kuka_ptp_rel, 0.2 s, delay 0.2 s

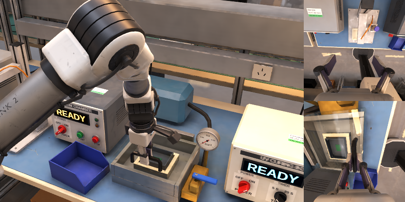R joints 144 35 111 -56 -29 115, 521 -420 974, 17 0 -99, -99 0 -17, 11. L joints 156 0 81 0 -75 0, 564 247 1255, 0 0 -100, 0 -100 0, 96. Torso joints 680. Camera -125 -727 1586, 79 35 -51, 42 -91 1

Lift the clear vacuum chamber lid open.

R: PTP_REL {A1 2.59, A2 -2.15, A3 -3.39, A4 7.17, A5 -3.16, A6 -5.54}
R: GRIP(0.0)
L: PTP_REL {A1 -0.20, A2 0.04, A3 -0.20, A4 -0.03, A5 -0.05, A6 0.00}
